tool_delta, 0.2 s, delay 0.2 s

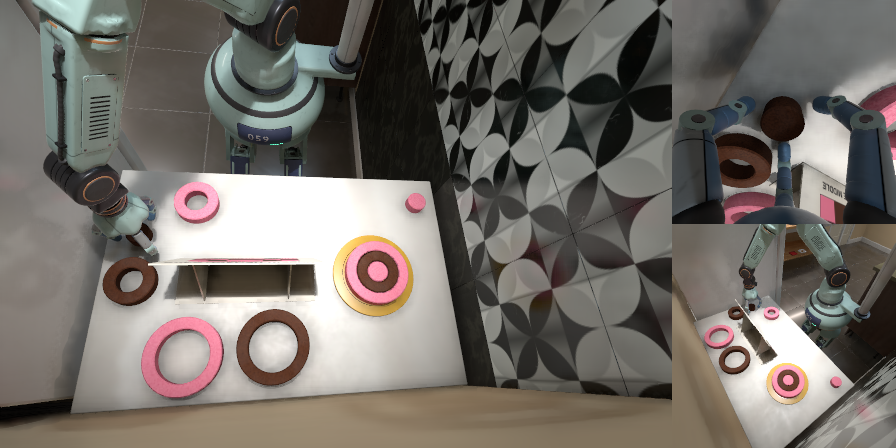R -312 770 283, 0 100 0, 97 0 22, 73, tips 0 -45 147, 39 22 146, -38 22 146. Base. Camera 792, 15 91 40, 99 -17 0

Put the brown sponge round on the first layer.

R500500501500500500491t500505500i496498500m504497500
